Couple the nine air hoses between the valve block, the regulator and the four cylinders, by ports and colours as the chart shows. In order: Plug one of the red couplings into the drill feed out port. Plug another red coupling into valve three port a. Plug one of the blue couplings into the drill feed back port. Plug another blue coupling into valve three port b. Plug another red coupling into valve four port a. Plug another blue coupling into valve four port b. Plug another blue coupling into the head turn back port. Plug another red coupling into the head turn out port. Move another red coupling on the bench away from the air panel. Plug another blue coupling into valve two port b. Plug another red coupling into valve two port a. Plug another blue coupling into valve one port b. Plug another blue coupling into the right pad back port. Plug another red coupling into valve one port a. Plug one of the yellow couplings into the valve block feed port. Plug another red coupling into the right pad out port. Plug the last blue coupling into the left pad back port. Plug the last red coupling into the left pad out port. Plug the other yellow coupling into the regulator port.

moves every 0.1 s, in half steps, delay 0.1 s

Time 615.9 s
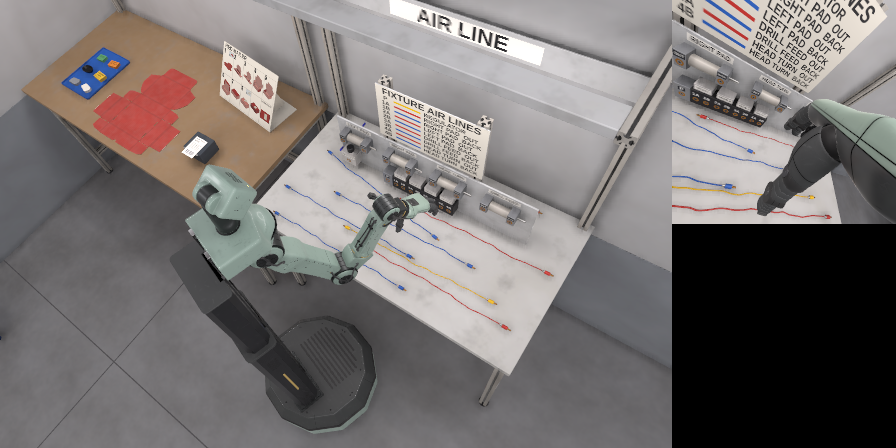C559 R504900482500600501581500558115t519487648i527625649m505626650r484626645e436912443

hold
Rm500498500
Ri497500500m500477498r500488501
Ri495500500m501448482r500451492
Ri493500499m502436455r502430465
Rm502454450r503441438
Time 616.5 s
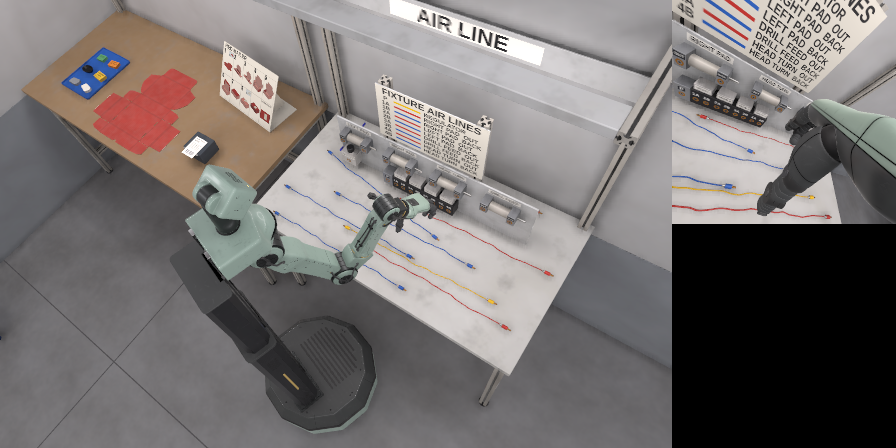C559 R504900482500600501581500558091t519487648i522623649m506572629r483575635e436912443

Rm502481465r503473445
Rr501495471
Rm500499492r500500491
hold
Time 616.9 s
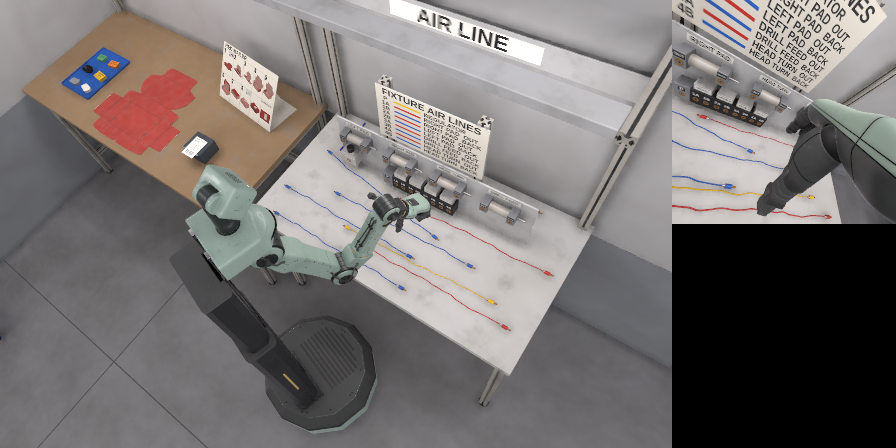C559 R504900482500600501581500558081t520487647i520621650m508553594r486548581e436912443

Rm500500496r500500499 B500500498
B500500494
B500500489
B500500483
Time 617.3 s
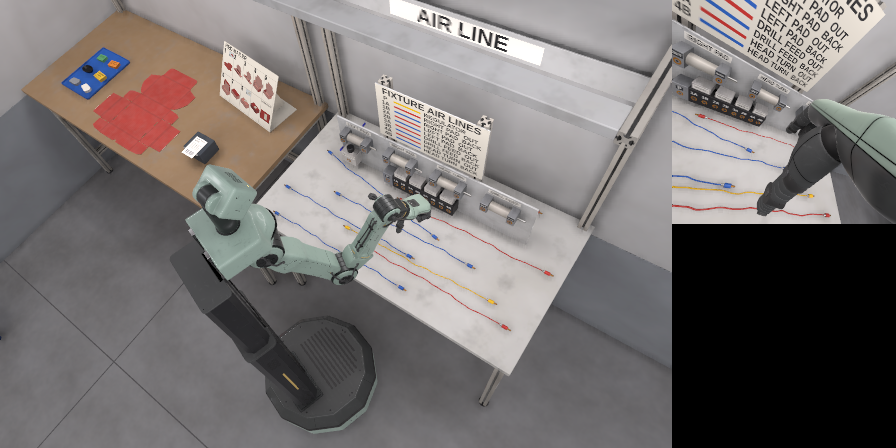C559 R505900480500600500582500557081t520487647i520621650m508553590r487548580e436912442

B500500477
R502500498 B500500471
B500500466
B500500461
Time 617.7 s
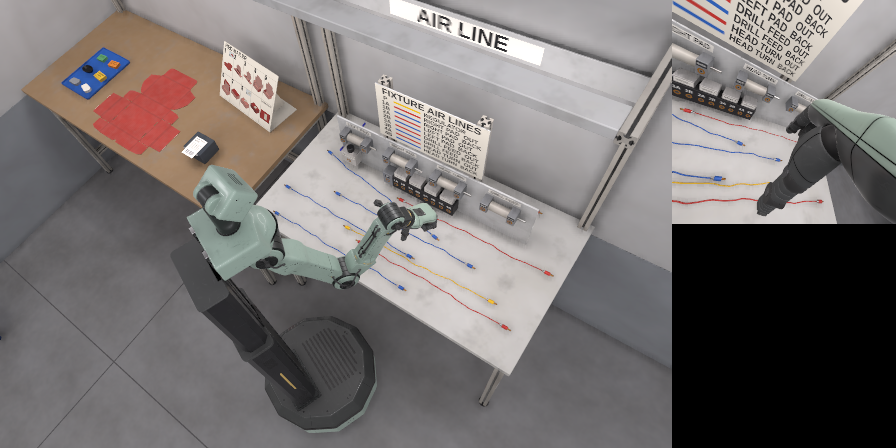C559 R510900468500600500587500549081t520487647i520621650m508553590r487548580e438912437

B500500457
B500500453
B500500449
R500500498 B500500445
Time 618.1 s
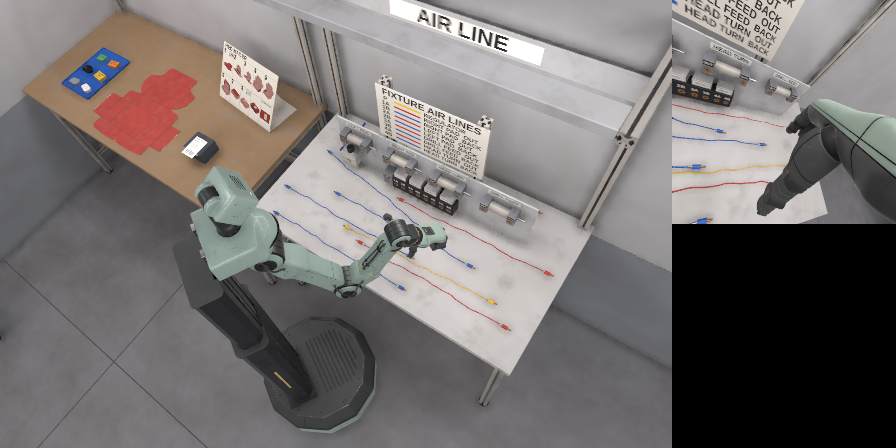C559 R516900447500600501593500536081t520487647i520621650m508553590r487548580e441912427

B500500442
B500500439
B500500436
B500500434
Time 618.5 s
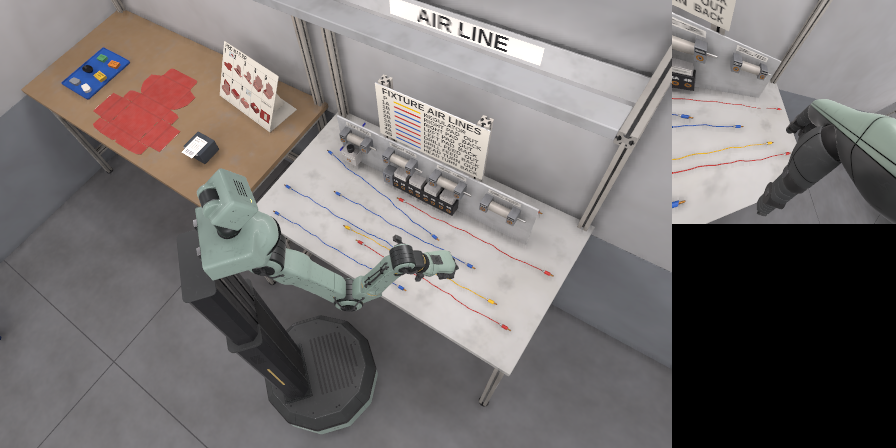C559 R520900419500600501598500518081t520487647i520621650m508553590r487548580e442912413

B500500433
B500500432
B500500432
B500500432
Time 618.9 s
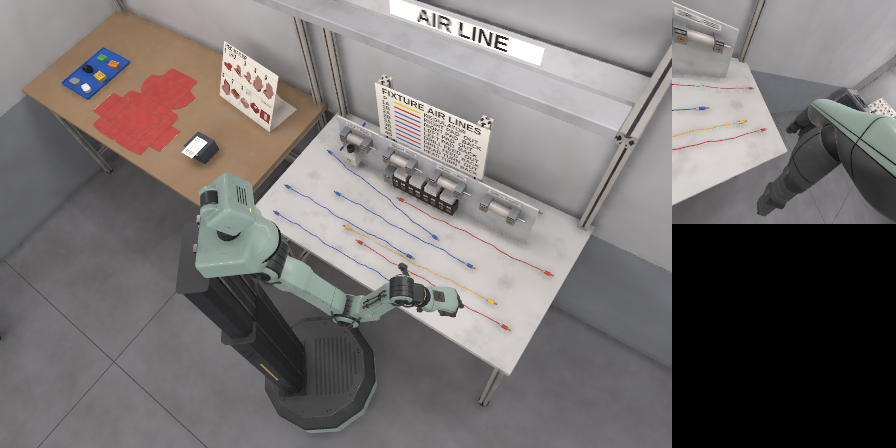C559 R518900388500600501600500497081t520487647i520621650m508553590r487548580e440912398

B500500432
B500500433
B500500435
B500500437
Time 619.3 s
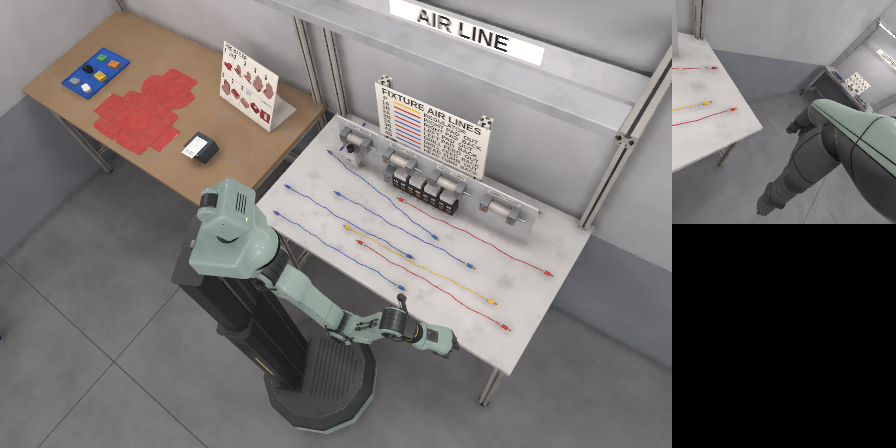C559 R509900358500600501597500477081t520487647i520621650m508553590r487548580e436912385

B500500439
B500500441
B500500444
B500500448
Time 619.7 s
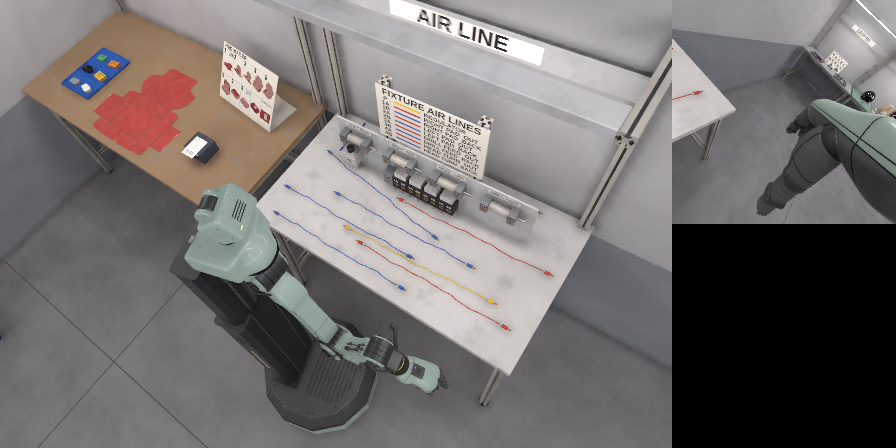C559 R497900334500600501591500459081t520487647i520621650m508553590r487548580e429912373

B500500452
B500500456
B500500462
R500500502 B500500467
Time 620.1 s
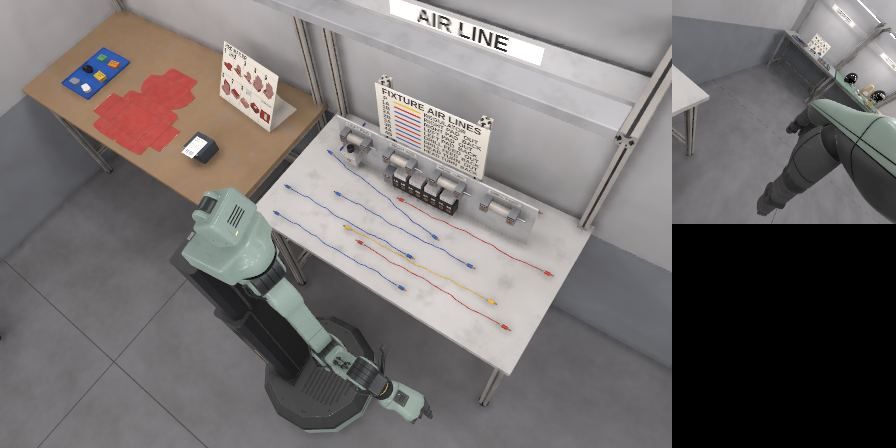C559 R484900318500600501585500447081t520487647i520621650m508553590r487548580e423912366

B500500471
B500500476
B500500482
R502500502 B500500488
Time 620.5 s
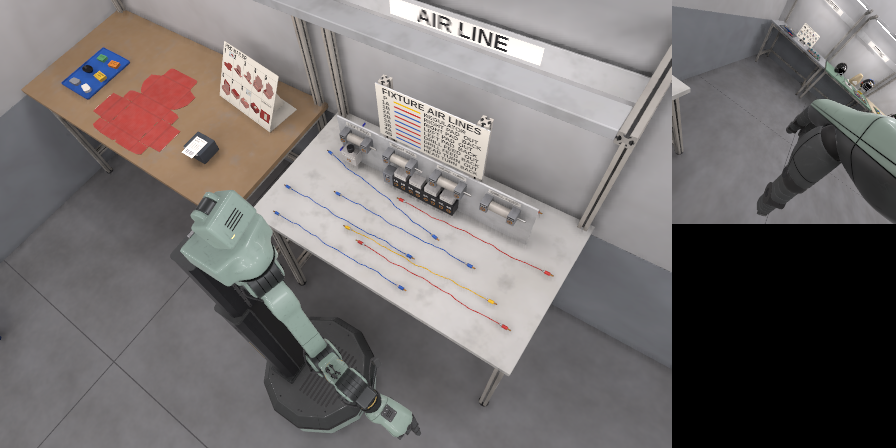C559 R477900309501600500581500441081t520487647i520621650m508553590r487548580e419912362

B500500493
B502500497
B510500500
B521500501
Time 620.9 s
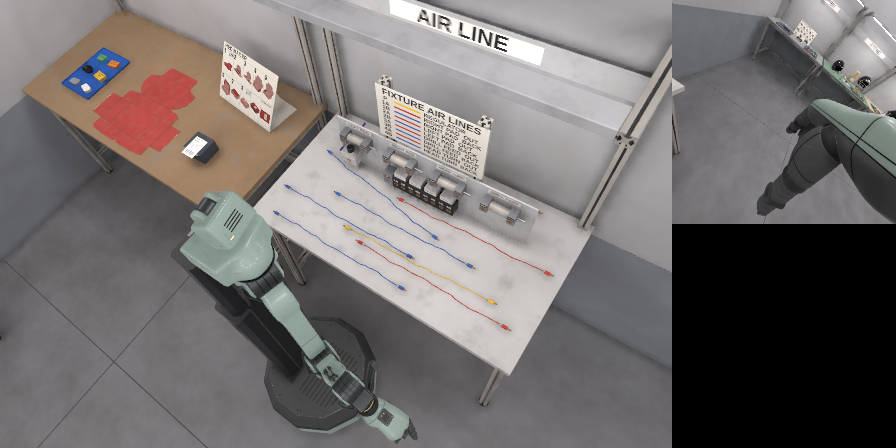C559 R477900308501600500580500440081t520487647i520621650m508553590r487548580e420912361

B533500501
B542500500
B549500500
B554500500
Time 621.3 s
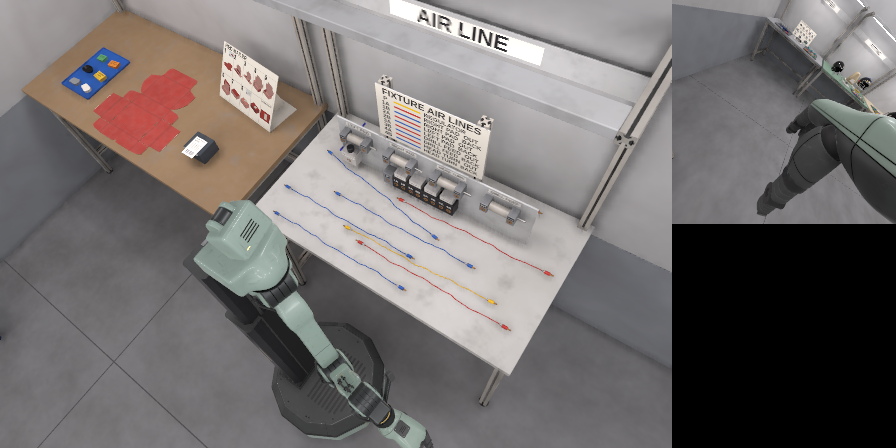C559 R492900297501600500580500440081t520487647i520621650m508553590r487548580e434912350

B555500500
B554500500
B550500500
B544500500
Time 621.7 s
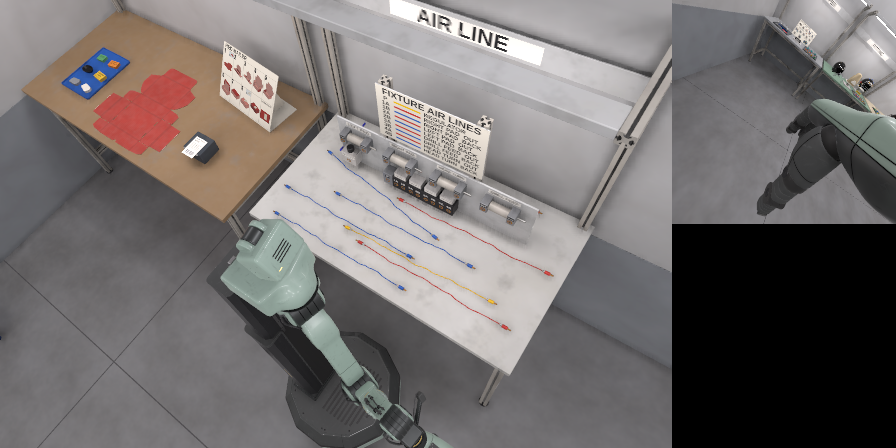C559 R511900282500600500580500440081t520487647i520621650m508553590r487548580e453912336

B536500499
B526500499
B514500500
B503500502
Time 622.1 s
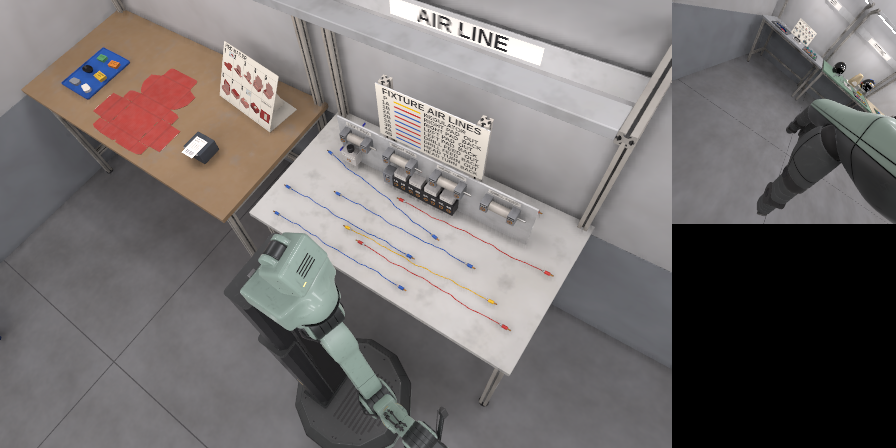C559 R521901275500600501580500440081t520487647i520621650m508553590r487548580e463912329

B499500505
B499500510
B500500516
B500500521
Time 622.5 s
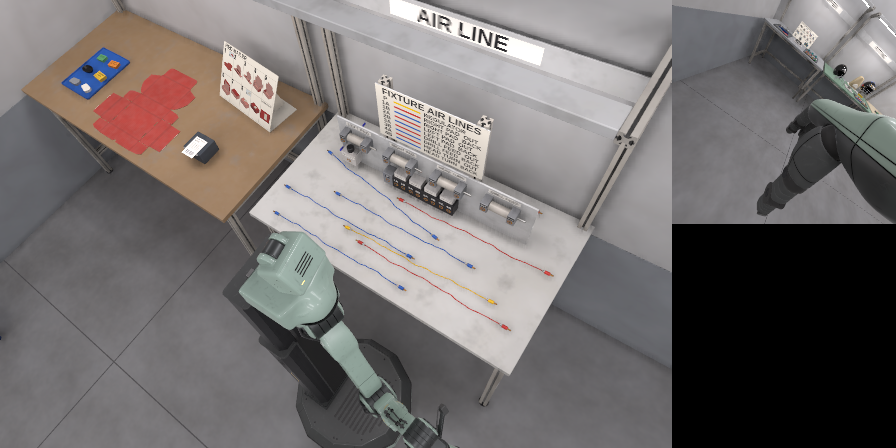C559 R522900279501600500581500442081t520487647i520621650m508553590r487548580e464912330

R504500499 B500500526
R500498502 B500500531
R499498504 B500500536
B500500540
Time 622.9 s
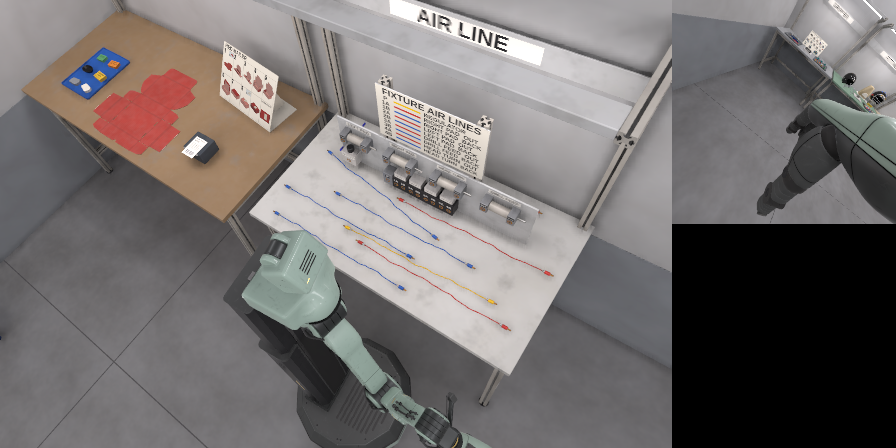C559 R532900289500600500587500450081t520487647i520621650m508553590r487548580e469912335

B500500545
B500500549
B500500552
B500500555
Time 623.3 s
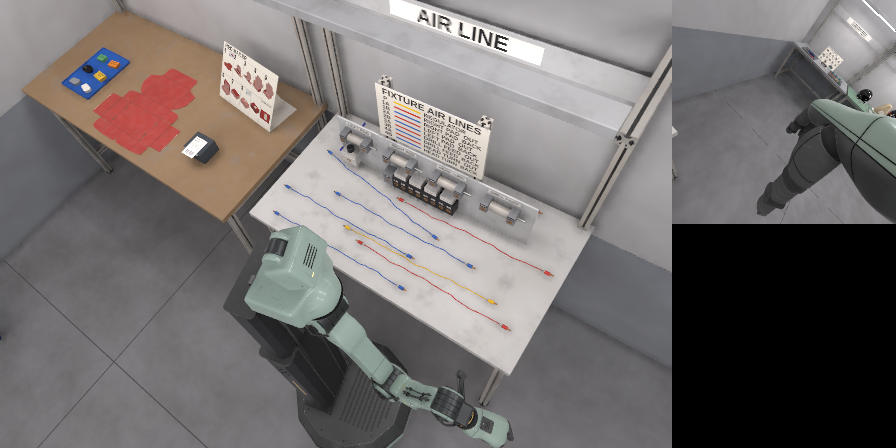C559 R545900307500600501593500463081t520487647i520621650m508553590r487548580e475912344

B500500558
B500500561
B500500563
R500500502 B500500565
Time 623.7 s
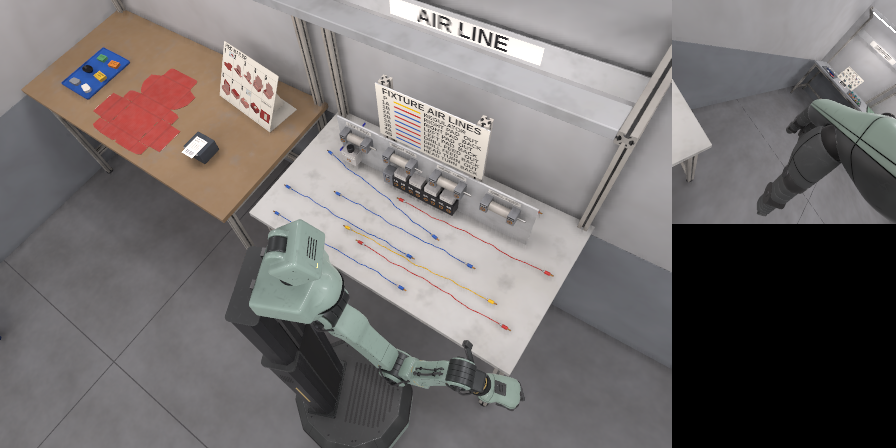C559 R556900333500600500598500481081t520487647i520621650m508553590r487548580e481912355

B500500567
B500500568
B500500569
B500500569
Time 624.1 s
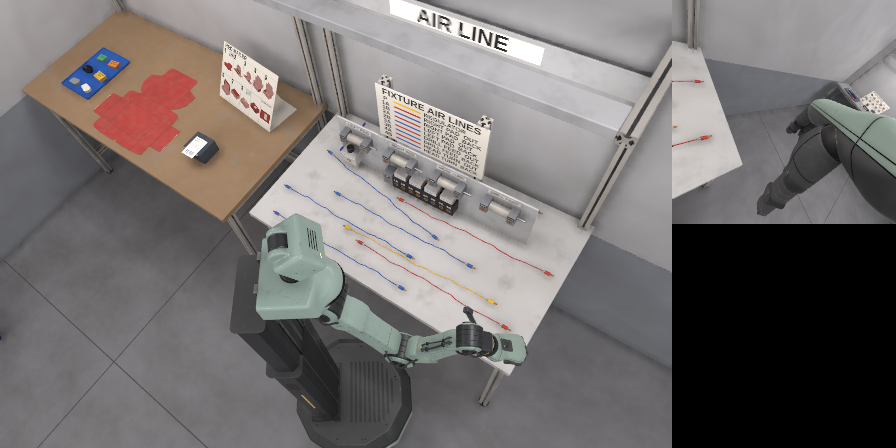C559 R563900364500600500600500502081t520487647i520621650m508553590r487548580e485912370

B500500568
B500500568
B500500567
B500500566
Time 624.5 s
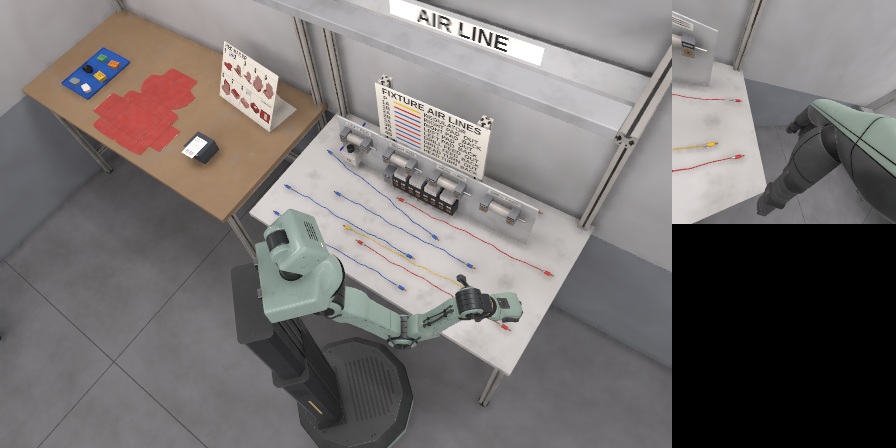C559 R563900395500600500597500523081t520487647i520621650m508553590r487548580e486912385

B500500564
B500500562
B500500559
B500500556
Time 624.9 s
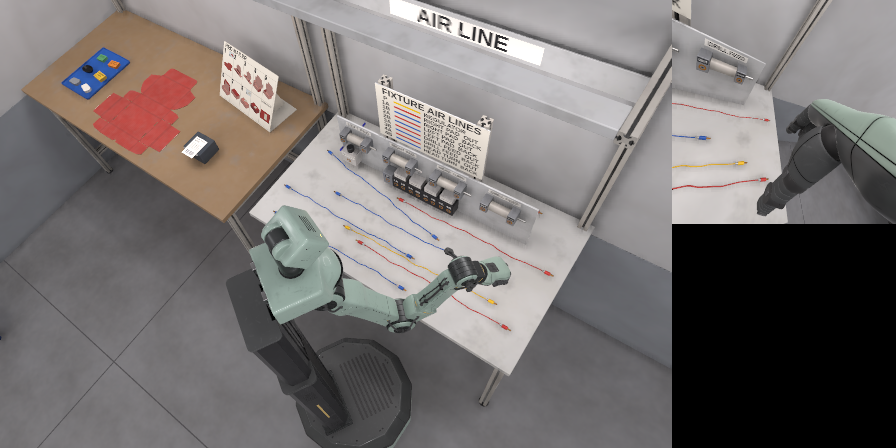C559 R558900423500600500591500542081t520487647i520621650m508553590r487548580e484912398

B500500553
B500500549
B500500545
R502500498 B500500541
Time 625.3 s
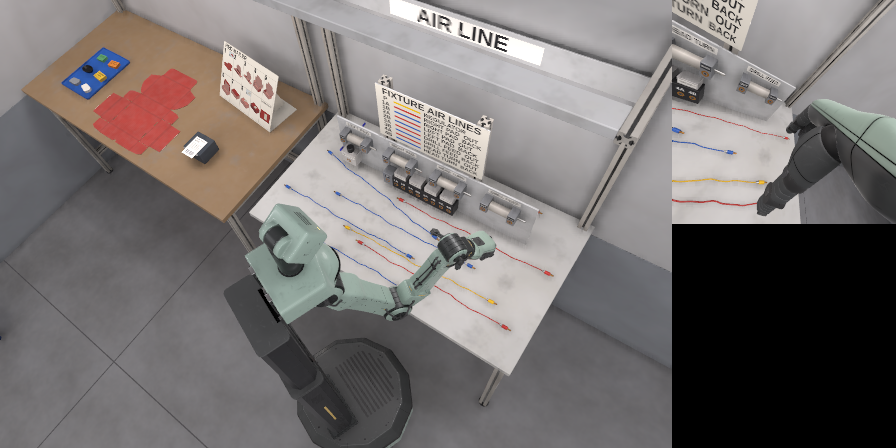C559 R550900445500600500583500555081t520487647i520621650m508553590r487548580e480912409

B500500537
B500500532
B500500527
B500500522
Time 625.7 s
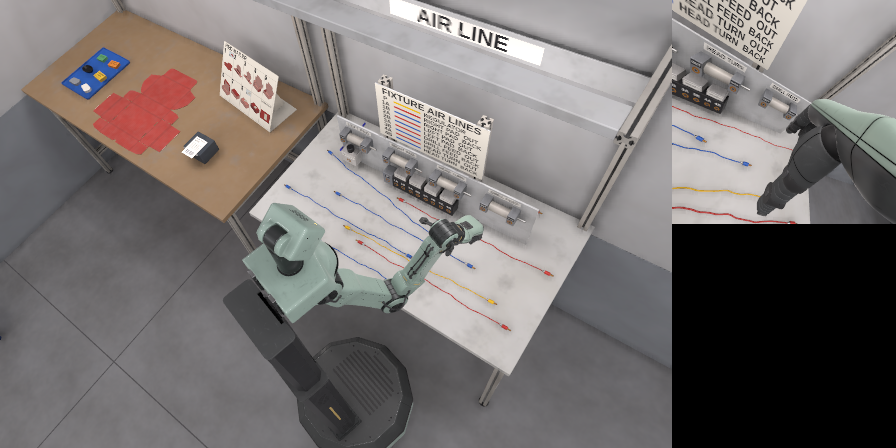C559 R543900458500600500577500563081t520487647i520621650m508553590r487548580e477912415

B500500517
R502500498 B500500512
B500500506
hold
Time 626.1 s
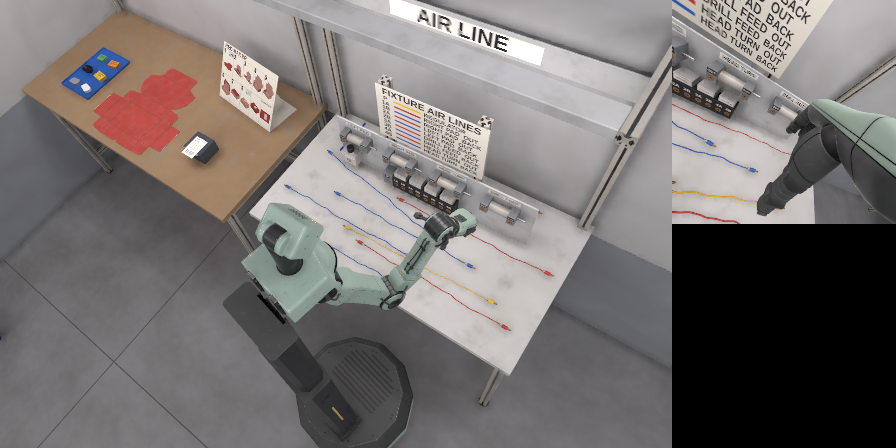C559 R540900463500600500575500566081t520487647i520621650m508553590r487548580e476912417

hold
hold
R500508500e500508500
R500522500e500522500
R500538500e498536500
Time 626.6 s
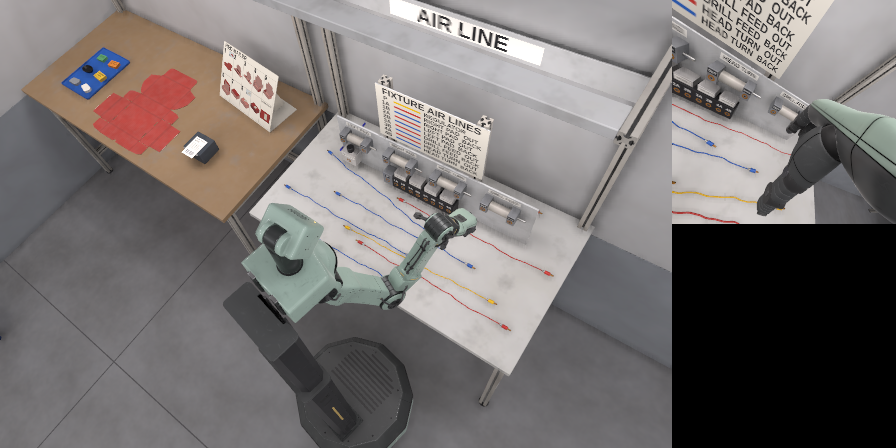C559 R540902463500600500575500566081t520487647i520621650m508553590r487548580e476915417

R500548500e495544497
R500548500e493546497
R500544500e498542498
R500540500e500540500
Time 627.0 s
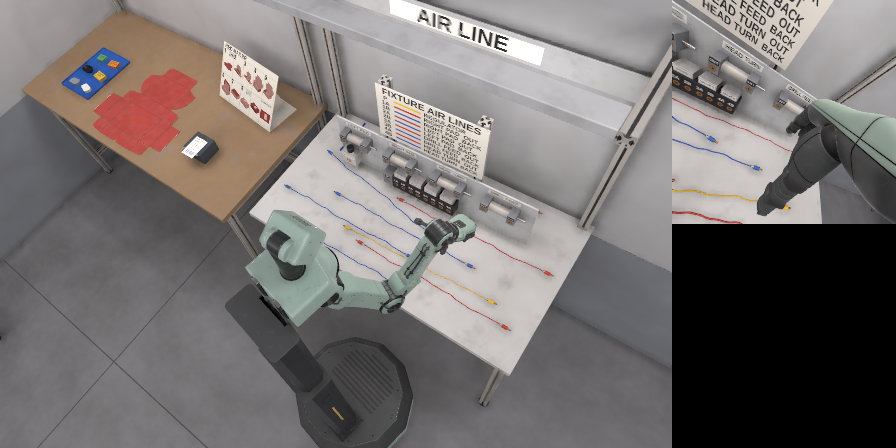C559 R540912463500600501575500566081t520487647i520621650m508553590r487548580e475924417

R500540500e500540500
R498538502e500540500
R498534500e503538504
R500522500e509530505
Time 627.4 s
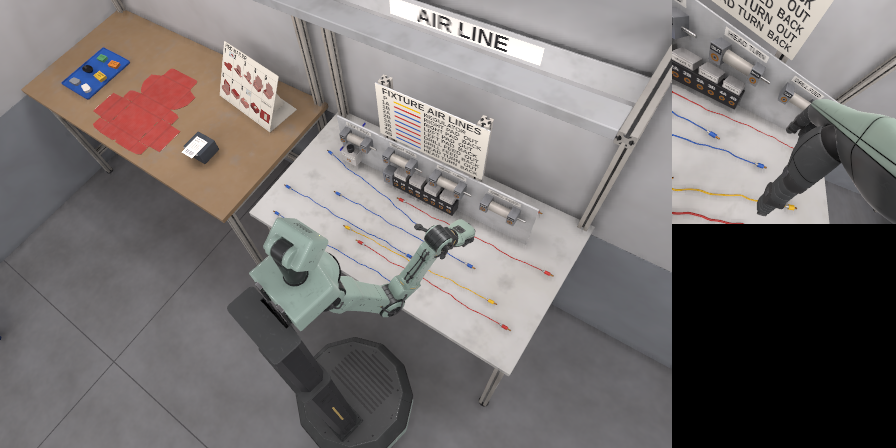C559 R540921463500600501575500566081t520487647i520621650m508553590r487548580e475933417

hold
hold
hold
hold
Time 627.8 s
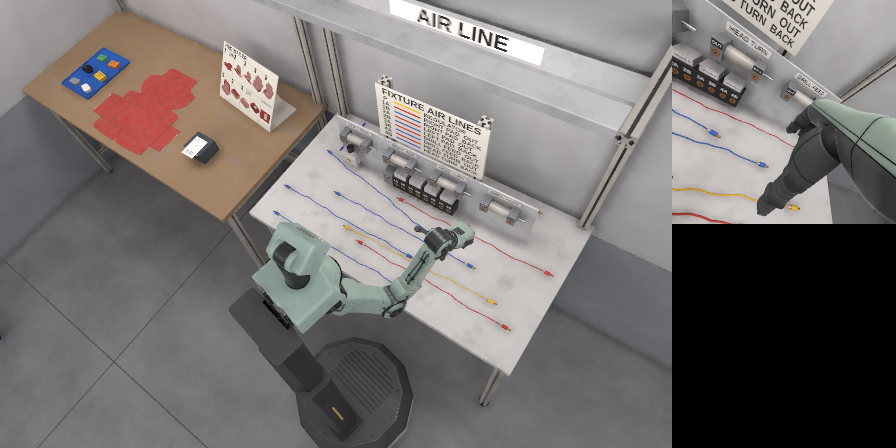C559 R540922463500600501575500566081t520487647i520621650m508553590r487548580e476935417

hold
R510504498498500498500t500503501i500498500
R522508496495498497500t500506501i500495500
R535512494495498493500t500509501i500493500
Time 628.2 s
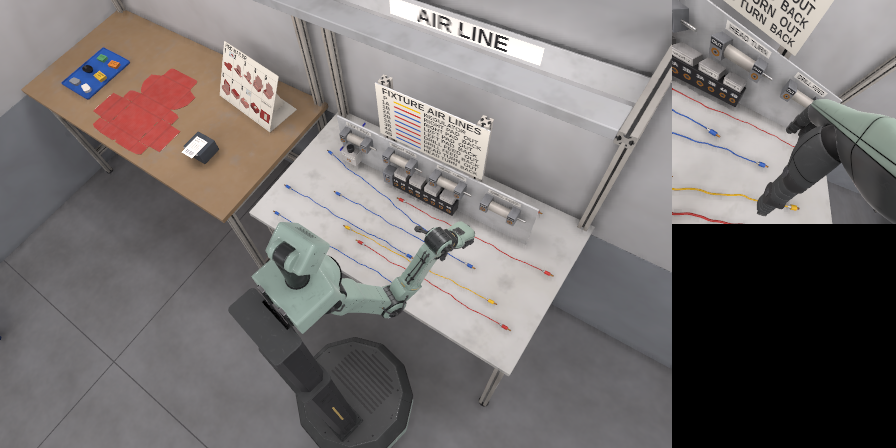C559 R541923462501600499575500567077t520488648i520617651m508553590r487548580e477934417

R546516494492498491500t500510500i500495498
R554520495490496490500t500510500i500497498
R562524493490496488500t500510500i500496499
R566526495489496486500t500510500i500493500
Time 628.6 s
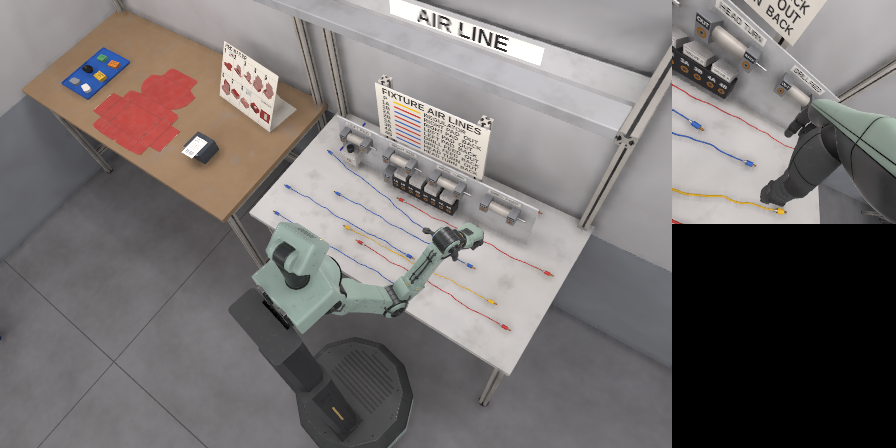C559 R553927461507599493573500568061t520501649i520610650m508553590r487548580e479933417

R566526493489496486500t500511500i500490500
R566526493489496486500t500511500i500489500
R566528493489498486500t500511500i500489500
R564530495489496486500t500510500i500489500
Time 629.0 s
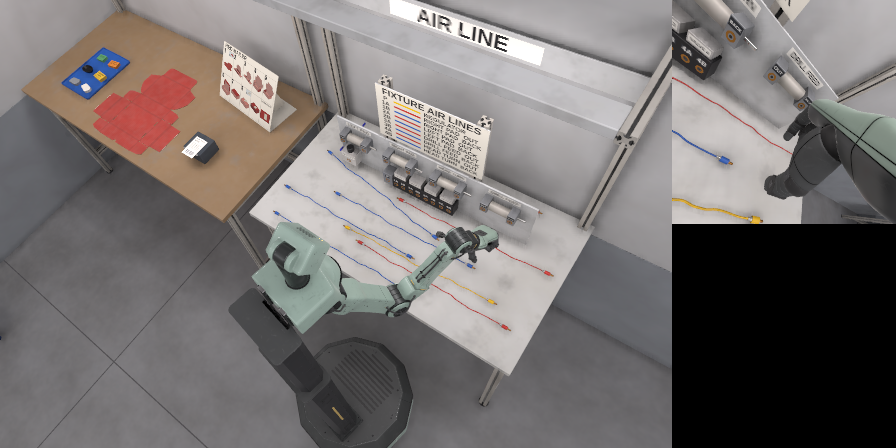C559 R568933459516597485571499571041t520515649i520597650m508553590r487548580e481932417

R564530495489496486500t500509500i500489500
R564530493489496486500t500509500i500494500
R566532493489496484500t500507500i500495500
R564534493489496484500t500503500i500496500
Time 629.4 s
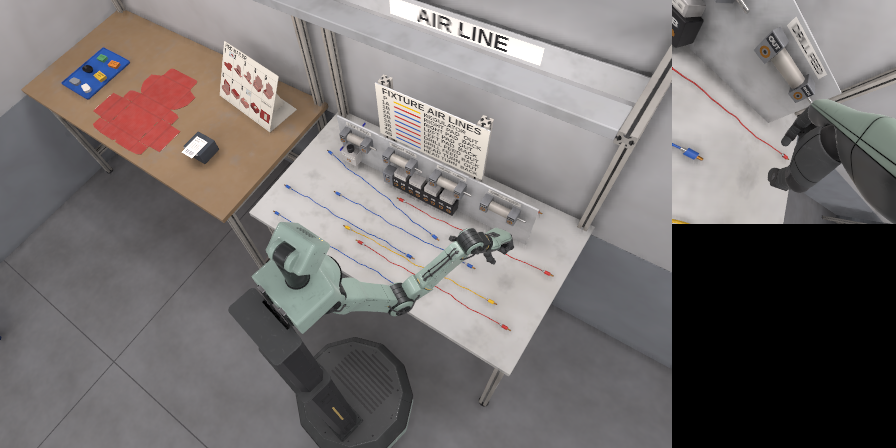C559 R583940457526594477569499573024t520526649i520586650m508553590r487548580e484930417

R564532493489496486500t500499500i500499500
R564532495489496486500t501508498i501491498m500500499r500500499
R562532495489496486500t500501500i500499500m500500501r500500501
R560534496489496486500t500505499i500496499m500500499r500500499
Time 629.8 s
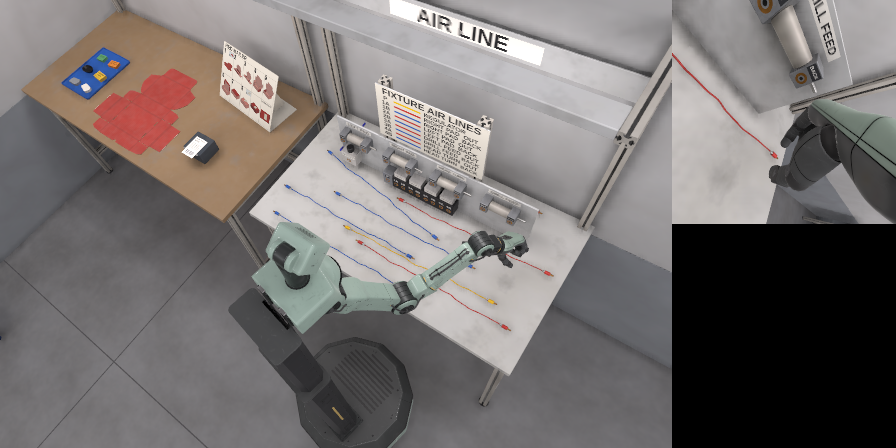C559 R598947455535588469566499575016t520531648i521580649m508553589r487548579e488927418

R560532496491496483500t500510498i501490498m500500497r500501497
R560536496491494485500t499499501i499502501m500500501r500501500
R560536496489494486500m500500502r500500502
R560536498489496486500m500500502
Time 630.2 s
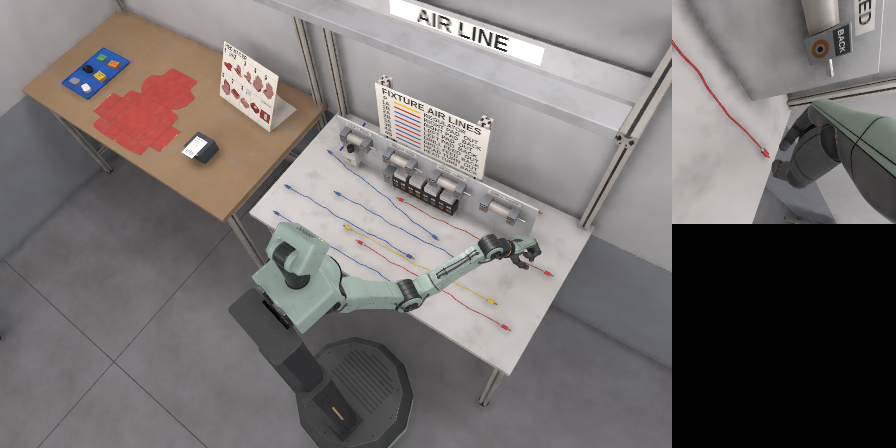C559 R612954453545582464564499577012t520535648i521578650m508552589r486549578e492924419

R559536498489496486500t500497500
R552534497491496485500
R544530498492496487500
R534522498494496491500
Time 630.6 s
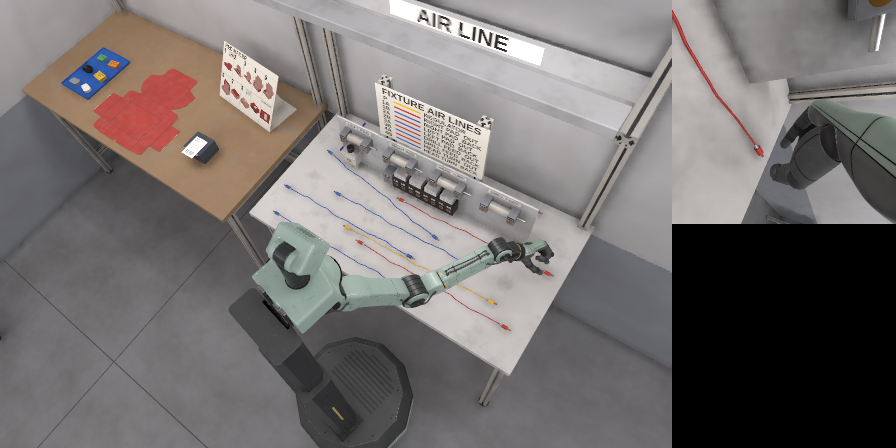C559 R624962452553574458562500578018t519530649i520582650m508552590r487549580e498918420

R524514500497498494500
R512506500
hold
hold
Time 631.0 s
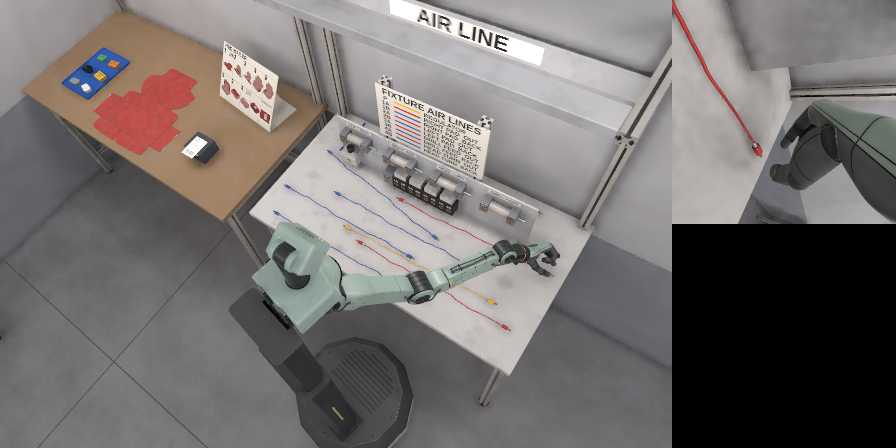C559 R629964452555571457561500579019t519530649i520582650m508552590r487549580e501915421

hold
R500504502
R500510502
R498512502500498500500
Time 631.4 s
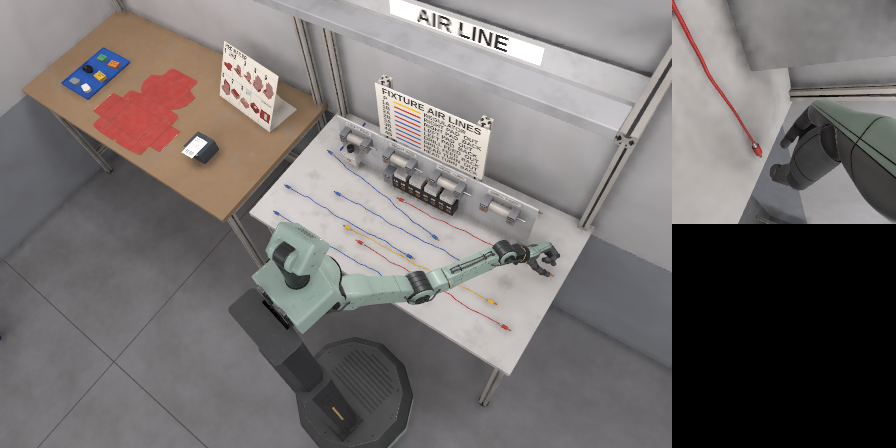C559 R629965452556571457561500579019t519530649i520582650m508552590r487549580e501915421

R498510500
R500510500
R500510502
R500512502
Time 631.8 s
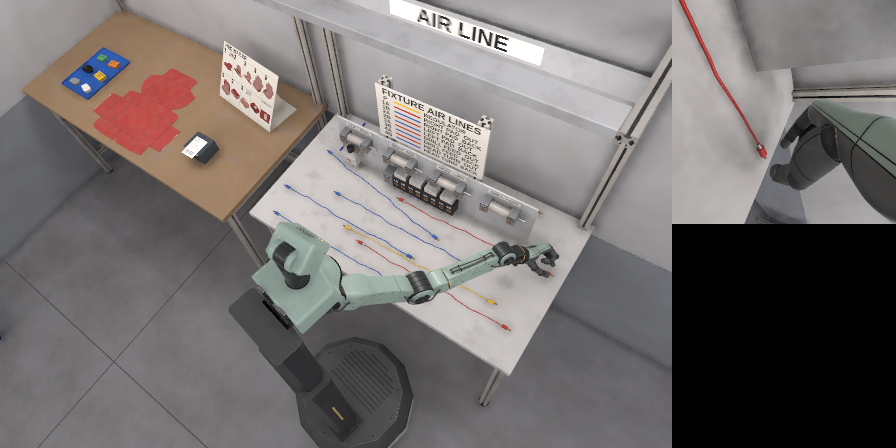C559 R629967452556571458560500580019t519530649i520582650m508552590r487549580e501915421

R500512502
R498510502
R498510500500498498500
R498510500
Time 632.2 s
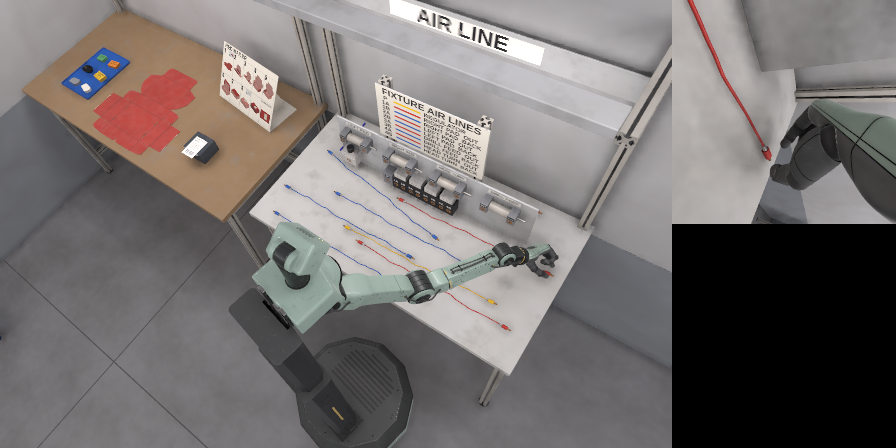C559 R629970453556571458560500580019t519530649i520582650m508552590r487549580e501915421

R500510500
R500510502
R500512502
R500510502
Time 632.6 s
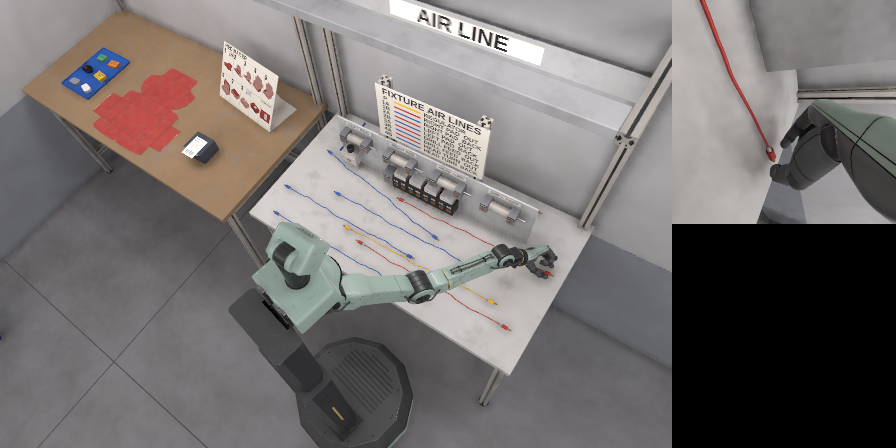C559 R629972453557571458560499580019t519530649i520582650m508552590r487549580e501915421

R500506500
R500504500
R500504500
R500504500
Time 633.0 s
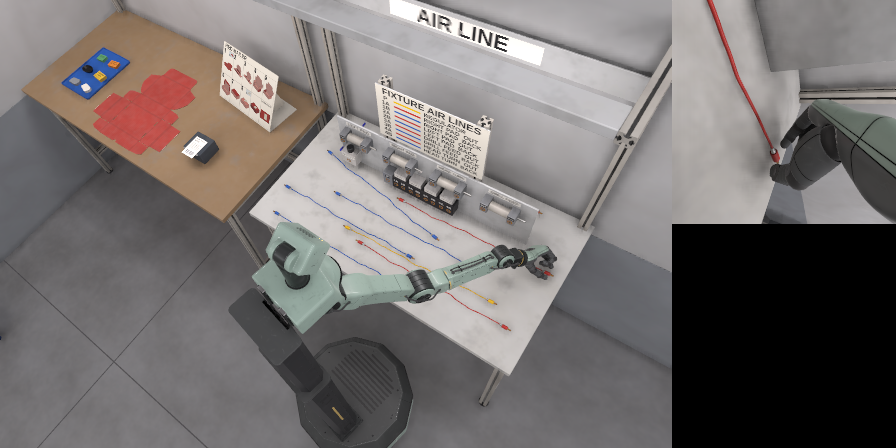C559 R629974453557571458560499580019t519530649i520582650m508552590r487549580e502914422

R500506500
R500504500
R498504500
R498504500
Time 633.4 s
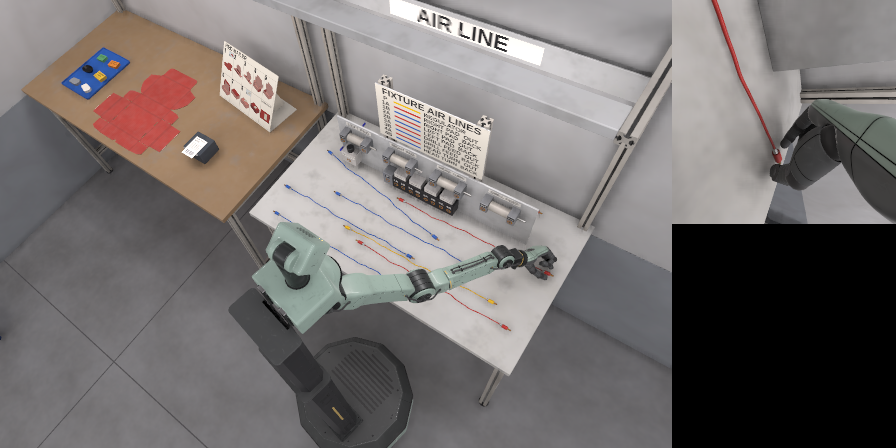C559 R629975453557571458560499580019t519530649i520582650m508552590r487549580e502914422

R500504500
R500504500
R500506500
hold
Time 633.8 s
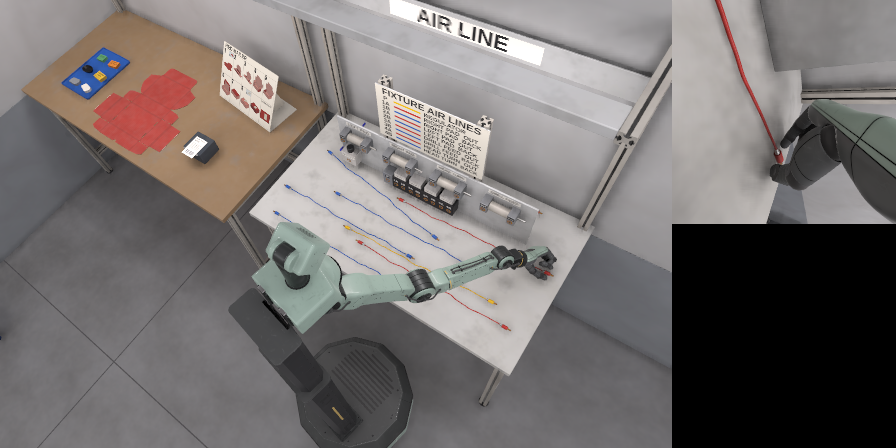C559 R629976453557571458560499580019t519530649i520582650m508552590r487549580e502914422

R500500500
Ri500500499
hold
hold
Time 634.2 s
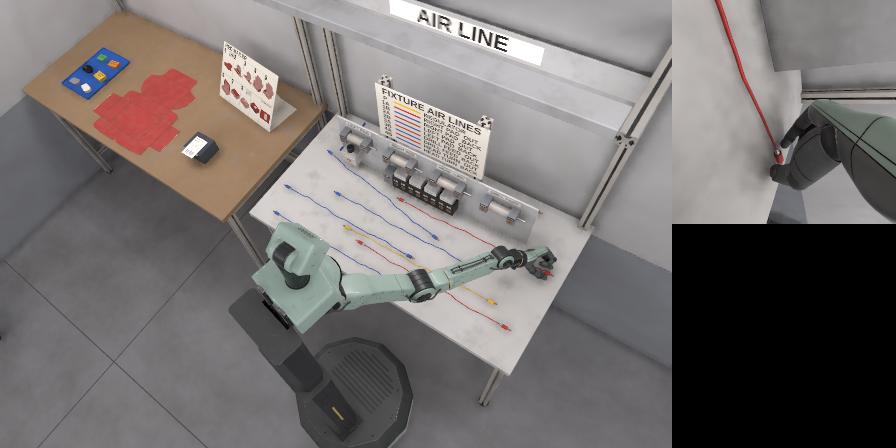C559 R629976453557571458560499580019t519530649i520582650m508552590r487549580e502914422

Ri500501500
hold
Rt501502500i500500501
R500500498t500505500i500497500
Ri500496500
Rt500504500i500495500
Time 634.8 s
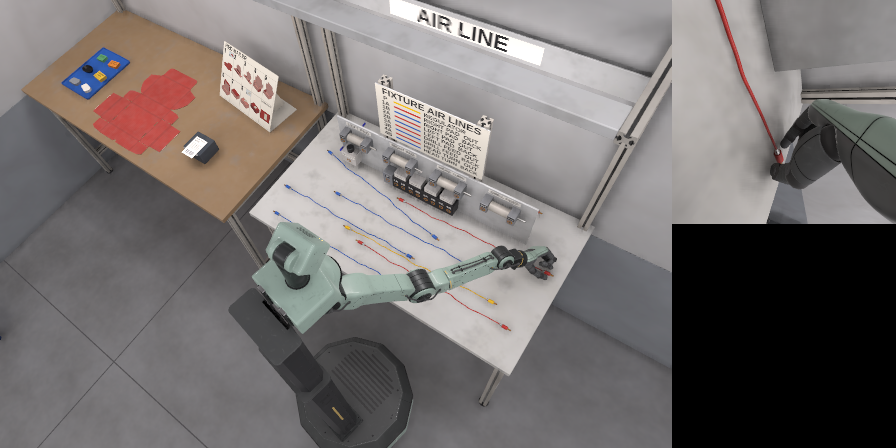C559 R629975453557571458560499580014t519534649i520581650m508552590r487549580e502914422

Rt500504500i500496500
Rt500504500i500495500
Ri501494500
Rt500504500
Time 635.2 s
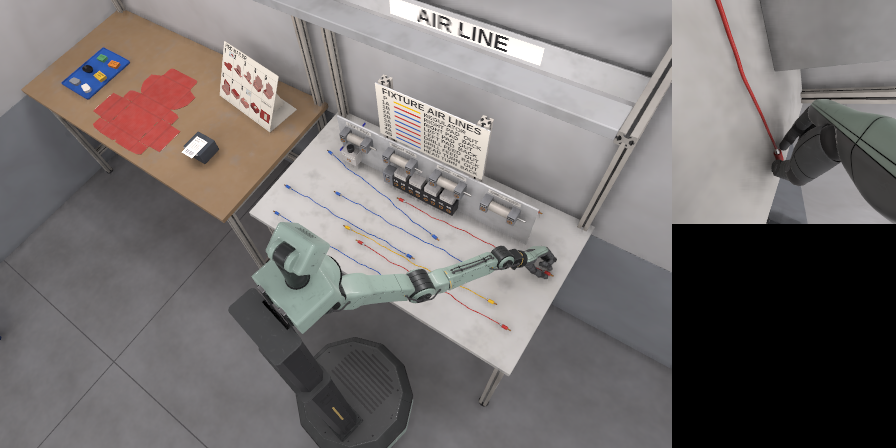C559 R629975453557571458560499580007t519538649i521576650m508552590r487549580e502914422

Rt500504500i501494500
Rt500504500i501494500
Rt500504500i501493500
Rt500504500i501492499
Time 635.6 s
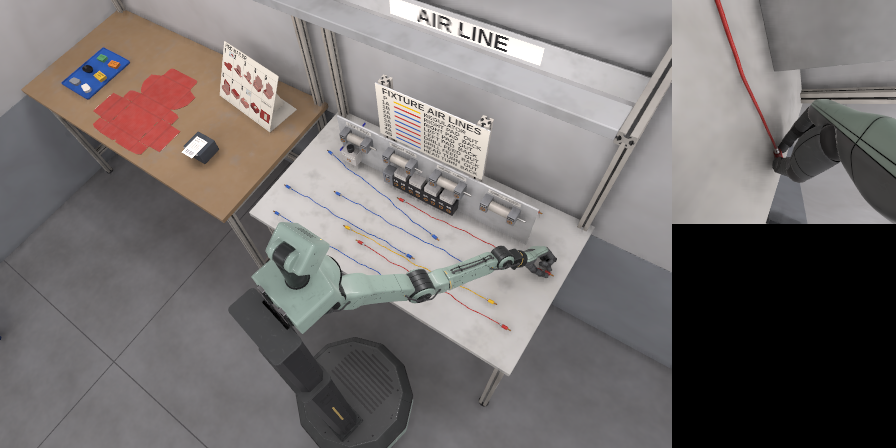C559 R629975453557571458560499580001t519542649i521571651m508552590r487549580e502914422

Rt501511496i502486495m500500499r500500499
Rt503526489i505472487m500500496r500500496
Rt505539480i508461478
Rt506539480i508461478m500500496r500500496
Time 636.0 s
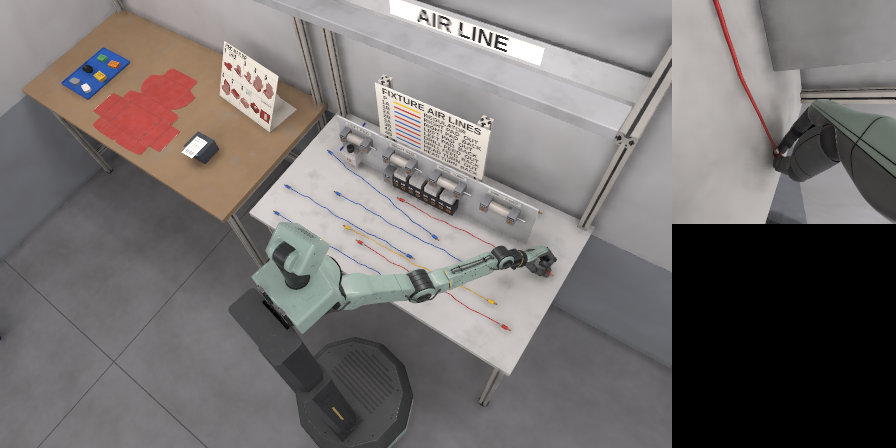C559 R629975453557571458560499580000t518545648i523568650m508552586r487549577e502914422

R498504500i507460478m500500496r500500497
R500498500m500500496r500500497
R500492500t508537482i508461479m500500496r500500497
R500486500t508530487i507467484m500500496r500501497
